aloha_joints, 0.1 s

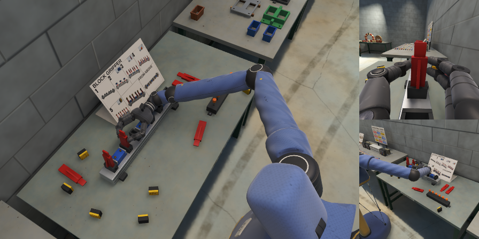R joints 63 61 -90 86 3 64 155, 786 -270 179, 2 100 1, 100 -2 0, 37, tips 0 -30 177, 15 30 178, -15 29 178. Torso joints 730. Base. Camera 198 259 1379, 28 -50 -82, -87 -49 0
[1.106, 1.072, -1.577, 1.500, 0.046, 1.124, 2.707, 0.24, 0.000, -0.030, 0.177, 0.015, 0.030, 0.178, -0.015, 0.029, 0.178, 0.730, 0.000, 0.000, 0.000]

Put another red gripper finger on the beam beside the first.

[1.106, 1.074, -1.577, 1.504, 0.045, 1.121, 2.706, 0.28, 0.000, -0.033, 0.177, 0.015, 0.034, 0.178, -0.015, 0.033, 0.178, 0.730, 0.000, 0.000, 0.000]
